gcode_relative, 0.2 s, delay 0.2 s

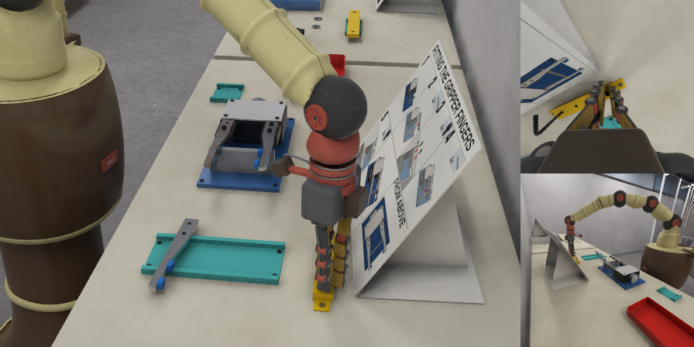R 775 -298 35, 0 0 -100, -17 -98 0, 9. Base. Camera 984 -1097 691, -32 80 -50, 93 36 -1

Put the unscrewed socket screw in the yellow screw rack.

G91 G1 X0.0 Y0.0 Z0.0 A0.0 B0.0 C0.0 S16.0
